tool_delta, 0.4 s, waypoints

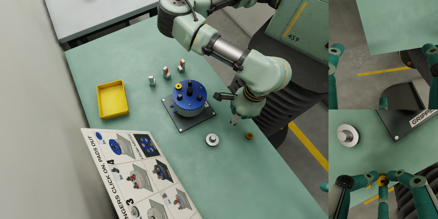R 214 614 265, -1 100 0, 61 0 79, 18, tips 0 -17 146, 14 8 146, -15 9 146. L 387 472 -29, 0 100 0, -73 0 69, 142, tips 0 82 147, 71 -41 147, -71 -41 147. Base. Camera 689, -6 90 43, 100 6 0

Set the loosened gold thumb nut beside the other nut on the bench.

R477513556500499549485t500509496i488494493m513493493 L500501500500500500500 B500500500
